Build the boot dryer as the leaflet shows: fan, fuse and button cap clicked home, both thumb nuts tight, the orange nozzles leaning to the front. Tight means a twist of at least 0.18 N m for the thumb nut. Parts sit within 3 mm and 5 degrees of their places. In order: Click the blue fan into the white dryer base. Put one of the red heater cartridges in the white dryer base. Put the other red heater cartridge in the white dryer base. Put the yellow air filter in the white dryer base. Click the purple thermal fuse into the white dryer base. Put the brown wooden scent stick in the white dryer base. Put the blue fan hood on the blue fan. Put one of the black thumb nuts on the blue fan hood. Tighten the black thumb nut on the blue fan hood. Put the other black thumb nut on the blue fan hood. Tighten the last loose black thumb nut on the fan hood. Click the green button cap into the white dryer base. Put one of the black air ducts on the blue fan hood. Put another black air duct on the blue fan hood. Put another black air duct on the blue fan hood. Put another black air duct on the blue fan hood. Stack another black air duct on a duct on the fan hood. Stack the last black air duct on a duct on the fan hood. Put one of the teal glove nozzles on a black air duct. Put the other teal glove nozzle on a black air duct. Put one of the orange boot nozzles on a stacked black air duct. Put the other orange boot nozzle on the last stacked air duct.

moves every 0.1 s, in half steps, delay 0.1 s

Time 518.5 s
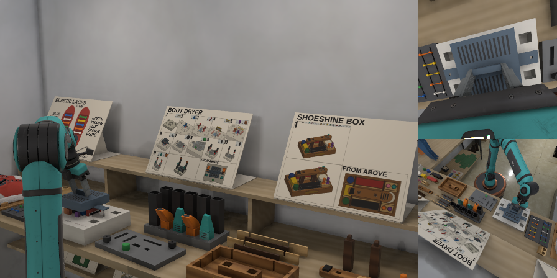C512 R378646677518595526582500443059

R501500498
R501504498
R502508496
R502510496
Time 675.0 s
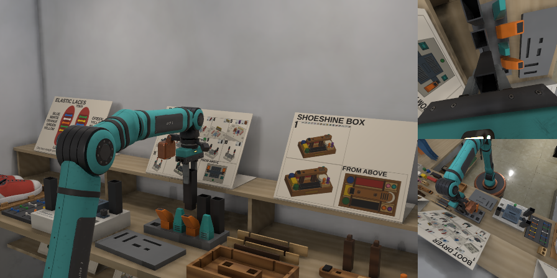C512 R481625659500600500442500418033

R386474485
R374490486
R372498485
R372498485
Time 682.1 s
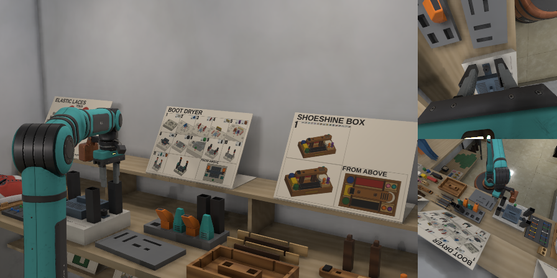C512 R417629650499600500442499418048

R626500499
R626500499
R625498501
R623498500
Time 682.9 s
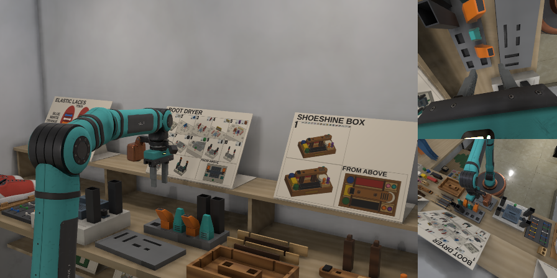C512 R463629651499600500442500418048

R623498502
R621498501
R615500498
R602510499
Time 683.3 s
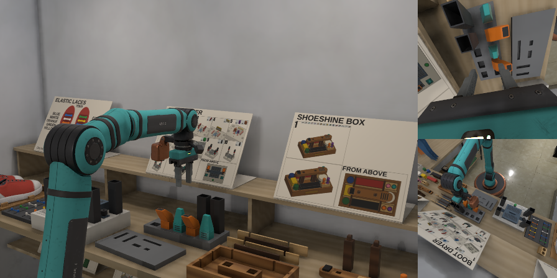C512 R482629651499600500442500418048

R582524498
R555542499
R534552498
R514558498
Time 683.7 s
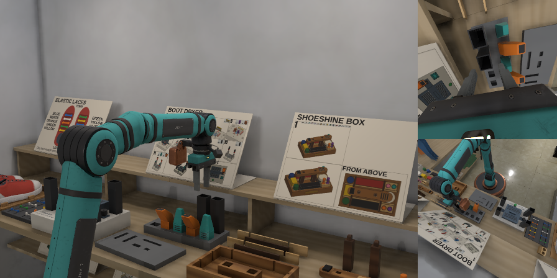C512 R494636651500600500442500418048

R505560498
R498560499
R496558498
R496546498
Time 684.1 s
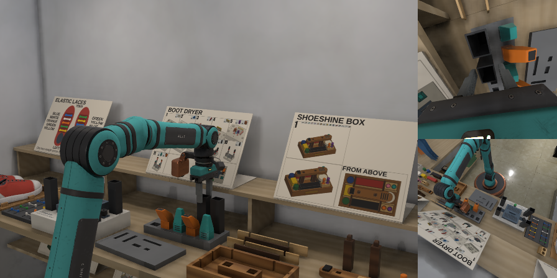C512 R495648651500600500442500418048

R498532499
hold
R498504499
hold
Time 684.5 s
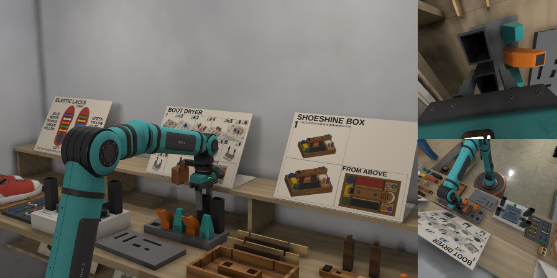C512 R495652651500600500442500418048

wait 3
R496496498
hold
hold
R496496498500500500460
R498496499500500500460
R498496499500500500460
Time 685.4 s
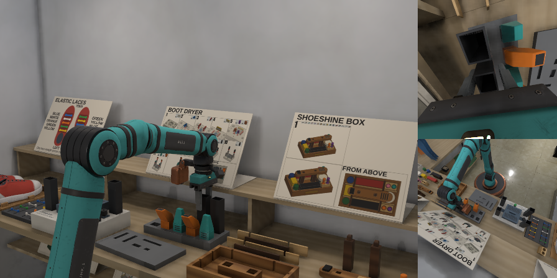C512 R495651651500600500442500418038

R498498499500500500490
R498498499500500500490
R498496499500500500490
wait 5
R496490498
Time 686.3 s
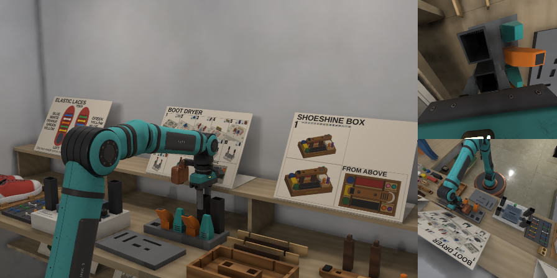C512 R495651651500600500442500418033

R496480498
R496470498
R499462497
R499454497
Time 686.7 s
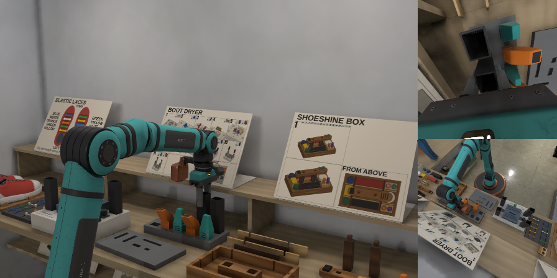C512 R495647651500600500442500418033

R499444497
R498426499
R498408499
R496388500
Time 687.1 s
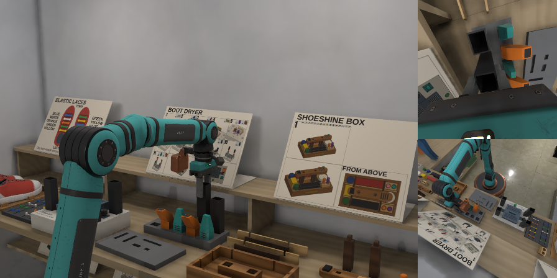C512 R495636651500600500442500418033

R490378502
R477374507
R463380514
R441394523
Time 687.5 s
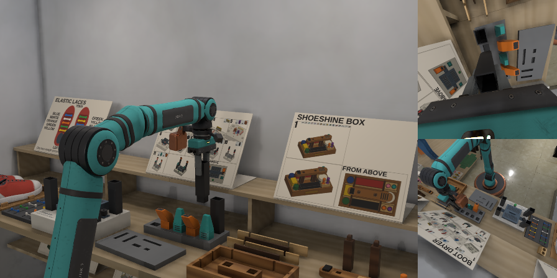C512 R491612652500600500442500418033

R421410532
R403434539
R391454544
R384474546
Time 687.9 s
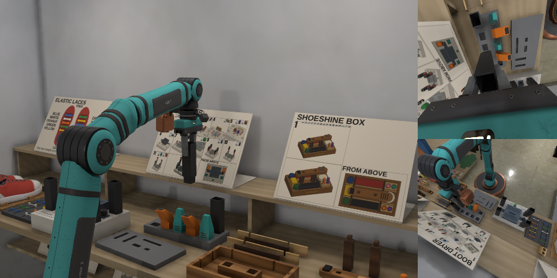C512 R477602659500600500442500418033

R382488547
R380496546
R380498546
R380498546
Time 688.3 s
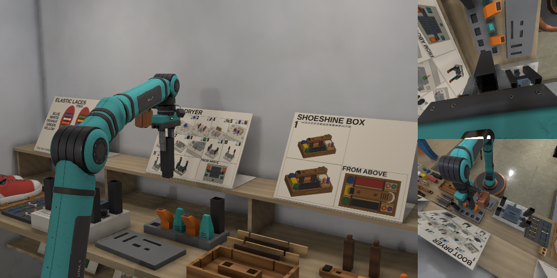C512 R453600668500600500442500418033

R380498546
R382498547
R382498547
R382498547
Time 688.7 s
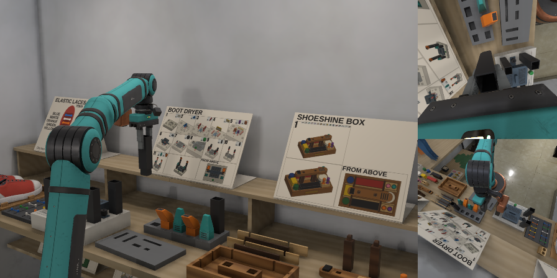C512 R435600676500600500442500418033

R382498547
R382498547
R382498547
R381498548
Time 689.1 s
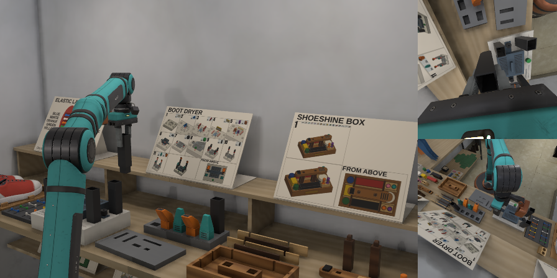C512 R414601684500600500442500418033

R382496547502498501500
R383498547
R384498546
R384498546
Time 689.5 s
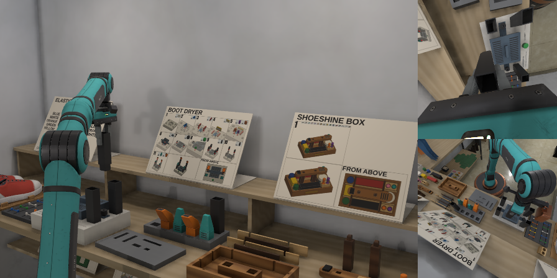C512 R393601693500600500443500418033

R384500546
R387500545
R392500543
R408506537
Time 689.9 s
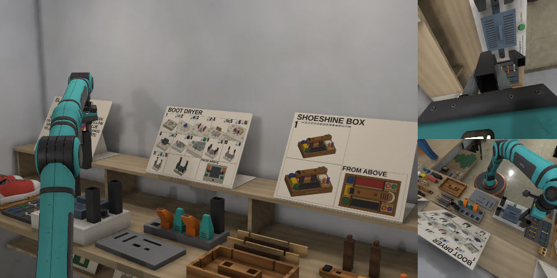C512 R372601702500600500443500418033

R427512528
R457518517
R480518506
R496512500
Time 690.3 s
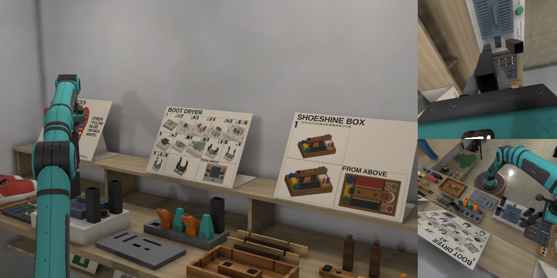C512 R362604706500600500443500418033

hold
hold
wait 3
R504496495
hold
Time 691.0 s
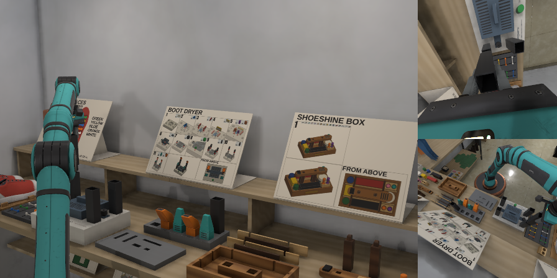C512 R362605706500600500443500418033

hold
hold
hold
R501500498499500502500
R500504500
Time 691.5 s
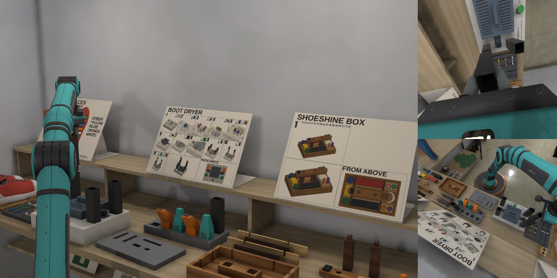C512 R362605706500600500443500418033

R500508500
R501510498
R500510496
R502508496
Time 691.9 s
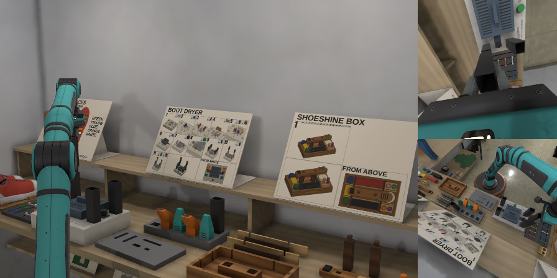C512 R362607706499600500443499418033

R501506498
hold
hold
hold
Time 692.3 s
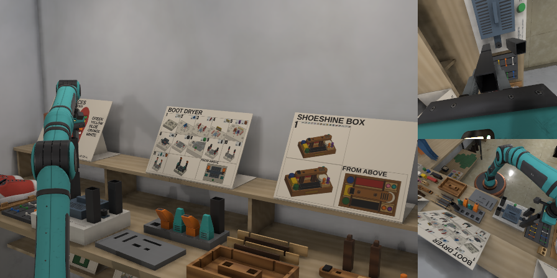C512 R362608706499600500443499418033

R502500496
R502504496
R502508496
R501508498
R501510498
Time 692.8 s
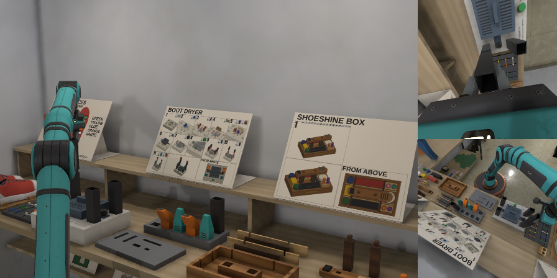C512 R362610706499600500443499418033

R501510498
R502508496
R502506496
hold
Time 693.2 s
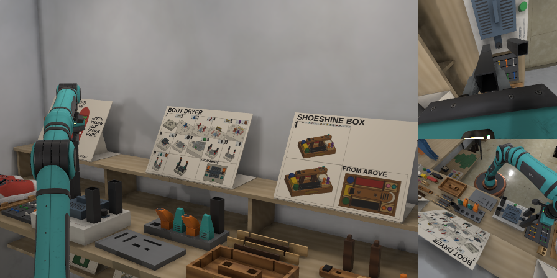C512 R362612706499600500443499418033

hold
R501498498499500502500
hold
hold
R502500496500500500515
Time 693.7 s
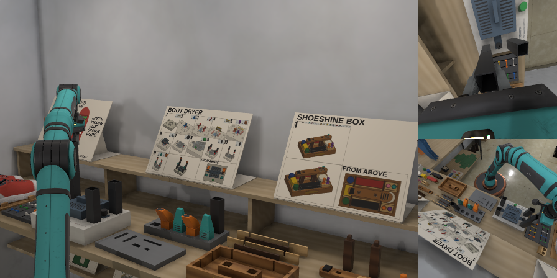C512 R362612706499600499443499418033

hold
R502498496
hold
hold
hold
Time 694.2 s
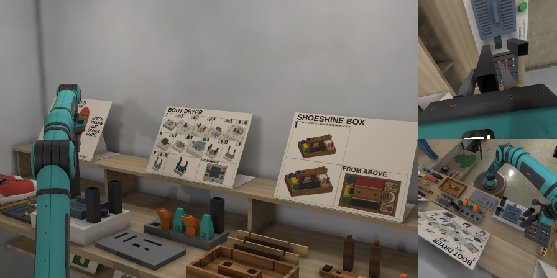C512 R362613706499600499443499418048

R501488498
R501476498
R501456498
R504438495
